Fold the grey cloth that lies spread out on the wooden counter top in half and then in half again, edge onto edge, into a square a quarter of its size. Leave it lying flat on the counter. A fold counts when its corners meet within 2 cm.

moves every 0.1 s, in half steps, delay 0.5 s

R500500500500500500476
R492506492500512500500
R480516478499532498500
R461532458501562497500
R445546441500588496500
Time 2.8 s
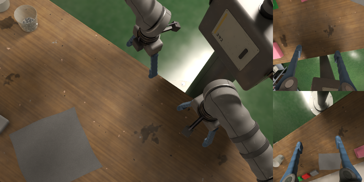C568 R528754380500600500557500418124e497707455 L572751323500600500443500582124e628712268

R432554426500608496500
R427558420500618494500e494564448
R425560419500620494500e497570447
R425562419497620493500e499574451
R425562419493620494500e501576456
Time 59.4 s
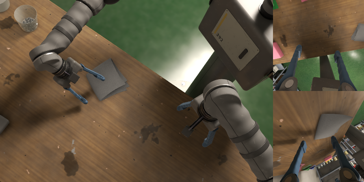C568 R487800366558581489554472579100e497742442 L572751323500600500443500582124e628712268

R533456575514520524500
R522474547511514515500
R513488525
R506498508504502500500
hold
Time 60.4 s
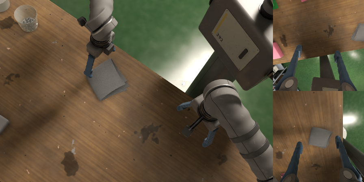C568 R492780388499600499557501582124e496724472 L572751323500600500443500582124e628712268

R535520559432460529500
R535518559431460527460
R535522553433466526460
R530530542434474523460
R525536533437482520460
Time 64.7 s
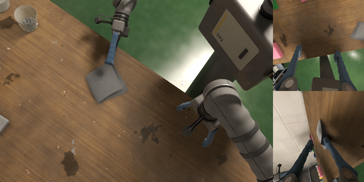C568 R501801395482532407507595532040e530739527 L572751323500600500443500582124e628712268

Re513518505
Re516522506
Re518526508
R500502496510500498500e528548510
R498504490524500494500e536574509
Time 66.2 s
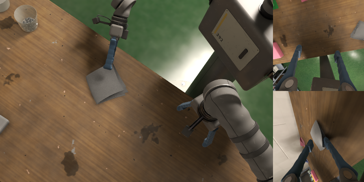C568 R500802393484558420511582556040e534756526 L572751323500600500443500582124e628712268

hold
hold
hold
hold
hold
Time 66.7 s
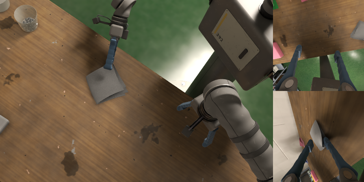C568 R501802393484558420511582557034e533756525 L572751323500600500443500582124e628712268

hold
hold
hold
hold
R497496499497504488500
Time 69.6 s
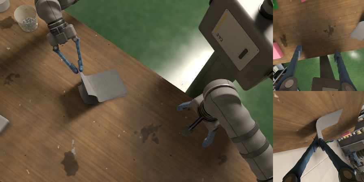C568 R473788380545559433589477539002e504762480 L572751323500600500443500582124e628712268

hold
hold
R484512492502500495500
R465524484503500492500
R446540475506500489500
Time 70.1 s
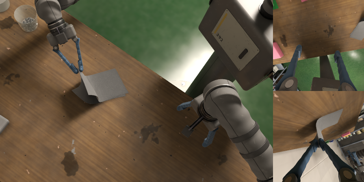C568 R473788380545559433589477540002e504762480 L572751323500600500443500582124e628712268

R439548473506500489500
R444548476
R455544480503502497540
R466534486503502501540
R476528490501502502540
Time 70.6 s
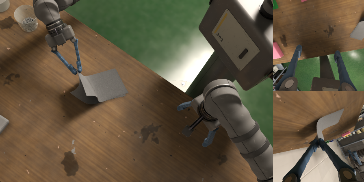C568 R471790379546558433588475540002e503762477 L572751323500600500443500582124e628712268

R484516494501500502540
R492508497501500502540
R497502499500500500532
hold
hold
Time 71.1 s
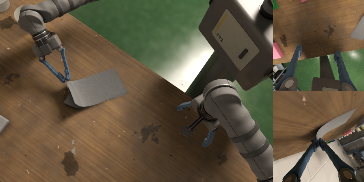C568 R461799374550557435587469539002e500758460 L572751323500600500443500582124e628712268

hold
hold
hold
hold
hold
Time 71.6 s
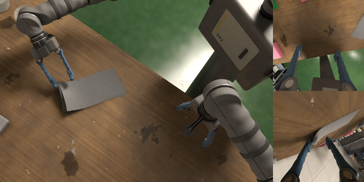C568 R459801373549557435587470539055e499758456 L572751323500600500443500582124e628712268

R486478502507498517540
R473458503512494534540
R468440502516478554540
R480442500518458564540
R502456495519432566531
R522472491519414561500
R536486487520404559500
R540490488521402556500
R540492488521400556500
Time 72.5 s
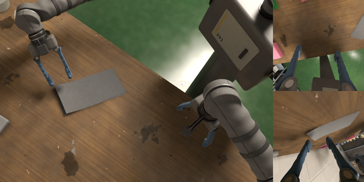C568 R456796373542568439589481541069e498753459 L572751323500600500443500582124e628712268

R538492488521400556500
R538492486521400554500
R540492486517400551500e499464492
R542498487509396537500
R546508490505390522500
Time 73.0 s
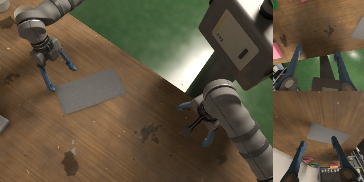C568 R459789372531591472553508584100e495738451 L572751323500600500443500582124e628712268

R549516493501386508500
R549518493501384502500
R552520494499384498500
R550520494499384498500
R548524495499384498500
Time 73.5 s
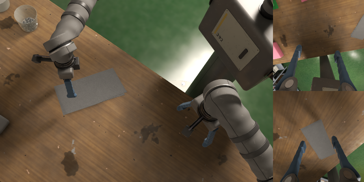C568 R468788369503600498479503598100e495729448 L572751323500600500443500582124e628712268

R543530495499386498500
R533540497500394500500
R526546500500406500500
R516544502500422500500
R512536502499440498500
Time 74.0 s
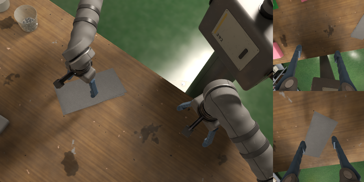C568 R478792367500600500413500549100e495727449 L572751323500600500443500582124e628712268

R505522502499462498500
hold
R500502500
hold
hold
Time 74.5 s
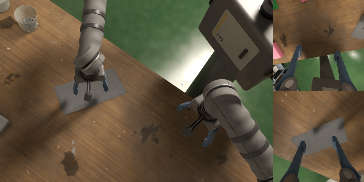C568 R485799367500600500402500482100e495727450 L572751323500600500443500582124e628712268

R500518500
R500534500
R500542500501500502500
R500538500
R500528500
R500520500
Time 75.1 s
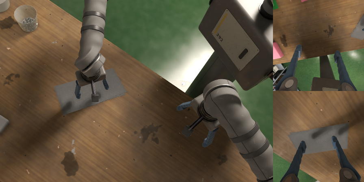C568 R486802367501600500408501461100e495728450 L572751323500600500443500582124e628712268

R500512500
hold
hold
hold
R506502510500508500500e500510511
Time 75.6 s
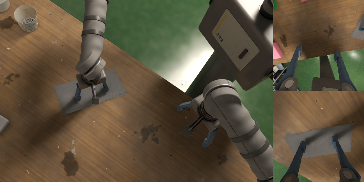C568 R486809367500600500408500461100e495731449 L572751323500600500443500582124e628712268

R515504520500516500500
R528504536500526500500
R537504547500534500500
R544504558500540500500
R548504562500544500500
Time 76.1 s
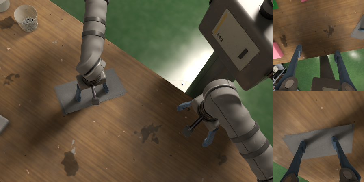C568 R486811367500600500408500461100e495732449 L572751323500600500443500582124e628712268

R550504563502544499500
R550504562502546499500
R550504562502546499500
R548504562500546500500
R549504564500546500500
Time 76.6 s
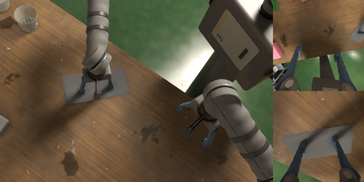C568 R491811374500600500402500479100e495734457 L572751323500600500443500582124e628712268

R549502564500546500500
R550504563502544499500
R550504562502544499500
R545504557502540499500
R541502552502538499500
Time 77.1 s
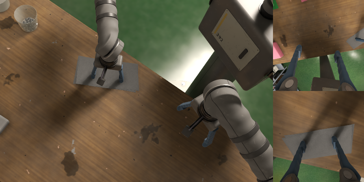C568 R501811387500600500401500511100e496736470 L572751323500600500443500582124e628712268

R533502543502530499500
R525502535502524499500
R516504522
hold
R503502503500502500500
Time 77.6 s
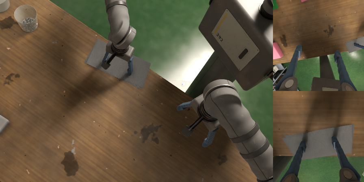C568 R511811400500600500409500542100e499739482 L572751323500600500443500582124e628712268

hold
hold
hold
R502478504499502498490
R506454508495506493490
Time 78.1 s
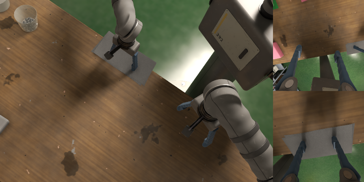C568 R516811406500600500417500556100e501739488 L572751323500600500443500582124e628712268

R510446518484524478490
R515458526476540462500
R518472534468554448500
R518478534464560446489
R518478534462562444500
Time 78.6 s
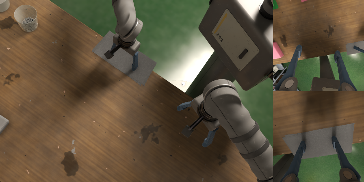C568 R516810406500600500417500556100e501739489 L572751323500600500443500582124e628712268

R518478532462562444500
R516476532462562444500
R516476532462560444500
R514474533462560444500
R512476534462560444500
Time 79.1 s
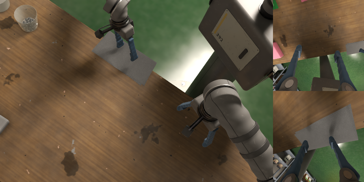C568 R519801412526594477444534576080e511738508 L572751323500600500443500582124e628712268

R512486534458558451500
R514500538452552462500e574466543
R512528540447536487500e556492531
R512552540446520512500e530518516
R512570530448510531500
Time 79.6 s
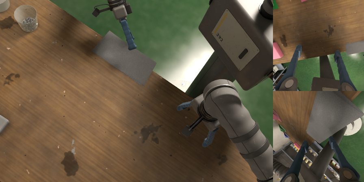C568 R523797419540568439500567574080e531730529 L572751323500600500443500582124e628712268

R510572509450508536500
R506562482458508535500
R495540457475508523500
R489518442490506513500
R487504443498506505500
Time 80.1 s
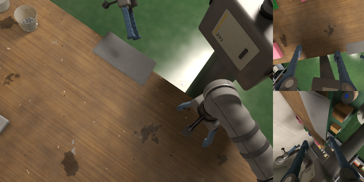C568 R525799427530537412530584546080e545724538 L572751323500600500443500582124e628712268

R491500454501504502500
R496500474
hold
hold
hold
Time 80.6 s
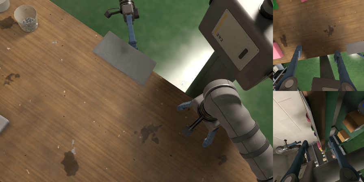C568 R526810422519518403514597520080e536733532 L572751323500600500443500582124e628712268

R500500500500500500460
R500500500500500500460
R500500500500500500460
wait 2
R500500500500500500460
R500500500500500500460
R500500500500500500473
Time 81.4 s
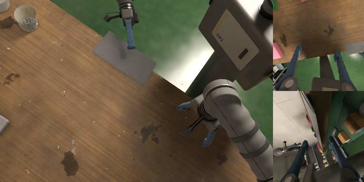C568 R525810417518518403514597520080e533735530 L572751323500600500443500582124e628712268

hold
hold
R500498500505500496500
R499488498513500490500
R498478494525500483500
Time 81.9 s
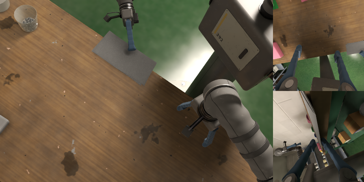C568 R525810417518518403514597520009e533735530 L572751323500600500443500582124e628712268

R495466493536500476500
R494458492544500471500e527464519
R492454492547500467500e515460511
R492454492549500467500e500462500
R492452490551500466500e488474492
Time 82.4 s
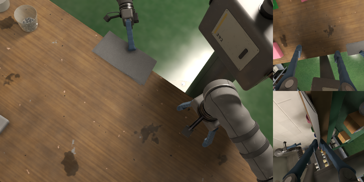C568 R525810417518519403514597521003e534734531 L572751323500600500443500582124e628712268

R490448487552500463500
R489444485556500462500
R487444484559502460500
R484444483564502460500
R481446480563502459500
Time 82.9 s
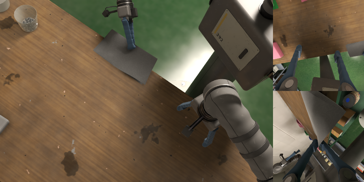C568 R524801416525543413533581549003e539727534 L572751323500600500443500582124e628712268

R479452476561502459500
R481458475557500461500
R486464476553500465500
R489470479544500471500
R494478485532500478500
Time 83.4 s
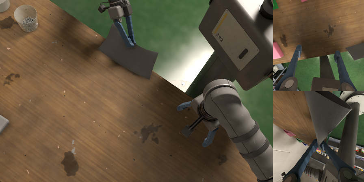C568 R522790412540565436549544575003e530730529 L572751323500600500443500582124e628712268

R496486491519500488500
hold
hold
hold
hold
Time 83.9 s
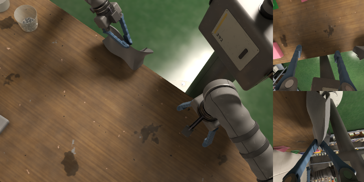C568 R518781408558573464556497583003e512741508 L572751323500600500443500582124e628712268

hold
hold
hold
hold
hold
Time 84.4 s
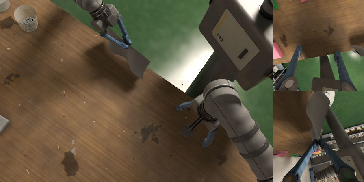C568 R518779406562573470555487582003e509742503 L572751323500600500443500582124e628712268

hold
hold
hold
hold
hold
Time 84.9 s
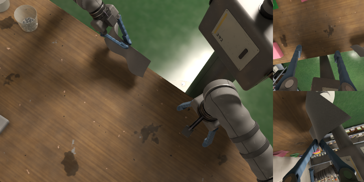C568 R518779406562573470555488582003e509742503 L572751323500600500443500582124e628712268

hold
hold
hold
hold
hold
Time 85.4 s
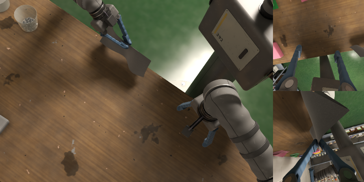C568 R518779406562573470555488582003e509742503 L572751323500600500443500582124e628712268

hold
hold
hold
hold
hold
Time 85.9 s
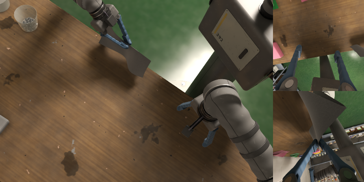C568 R518779406562573470555488582003e509742503 L572751323500600500443500582124e628712268

hold
hold
hold
hold
hold
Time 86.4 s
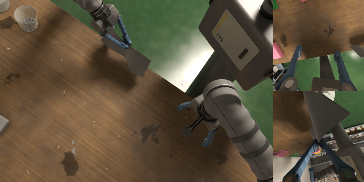C568 R518779406562573470555488582003e509742503 L572751323500600500443500582124e628712268

hold
hold
hold
hold
hold
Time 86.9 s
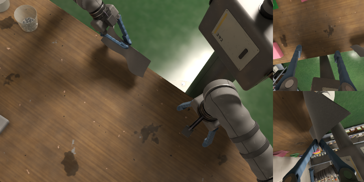C568 R518779406562573470555488582003e509742503 L572751323500600500443500582124e628712268

hold
hold
R500500500504500498500
R494506492512500493500
R488514481522500484500
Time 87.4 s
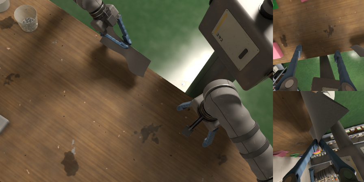C568 R518779406562573470555488582003e509742503 L572751323500600500443500582124e628712268

R478524468535498475500
R471530458543498469500
R464538446549500467500
R459544437548500469500
R454544431539500475500
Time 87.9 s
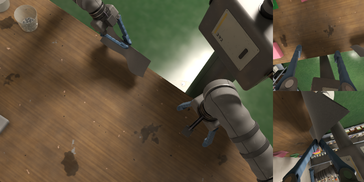C568 R518779406562573470555487582003e508742502 L572751323500600500443500582124e628712268

R449544426530500483500
R449546424518500490500
R449548426
R457548438501500502500
R466544449496500506540
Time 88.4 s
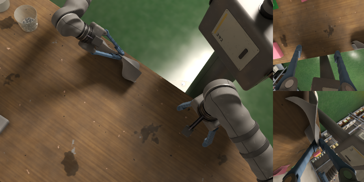C568 R511786397577563492548451573003e499745477 L572751323500600500443500582124e628712268

R475536465494500507540
R482528473493500505540
R489518485495500504540
R494510492497500503540
R497504499499500503534
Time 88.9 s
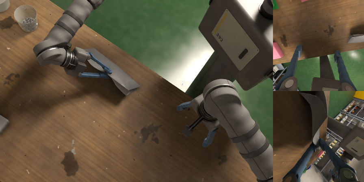C568 R502794383583556500542437565003e496745447 L572751323500600500443500582124e628712268

hold
R500500500
hold
hold
hold
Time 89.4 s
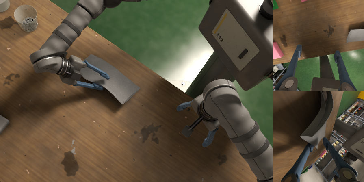C568 R497801376581559499544441567042e498746440 L572751323500600500443500582124e628712268

hold
hold
hold
hold
R484500478490498513500
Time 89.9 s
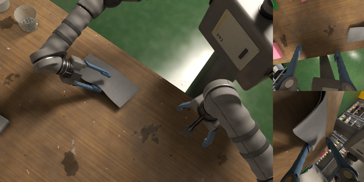C568 R497801376581559499545441567055e498746440 L572751323500600500443500582124e628712268

R469500457478494531525
R452496438470492552500
R449488435468492568500
R462474460480498578500
R483460490493506581500
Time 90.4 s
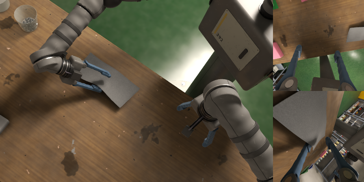C568 R497801376581559498545441567055e498746440 L572751323500600500443500582124e628712268

R506456524503510579500
R521460545508506577500
R537482563513496562500
R549506571514484544500
R549522571514478524500
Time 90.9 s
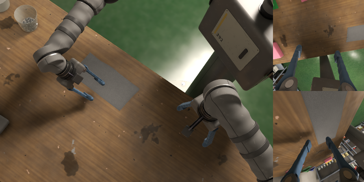C568 R489800366556583490556472578066e496742444 L572751323500600500443500582124e628712268

R543526560512478514500
R529518542509484507500
hold
R506504508
hold
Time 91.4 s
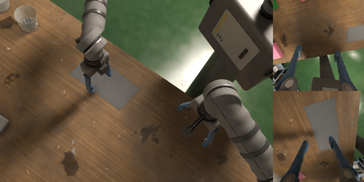C568 R494794375507600493564501577080e495735462 L572751323500600500443500582124e628712268

hold
hold
R498526496501502502500
R495548493501504502500
R494562492
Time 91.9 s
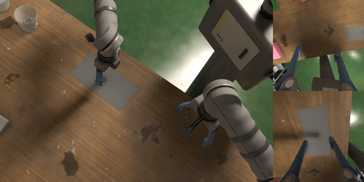C568 R499797383500600499556500583080e495734467 L572751323500600500443500582124e628712268

R495554493
R498542496501502502500
R500530500
R500522500
R500516500
hold
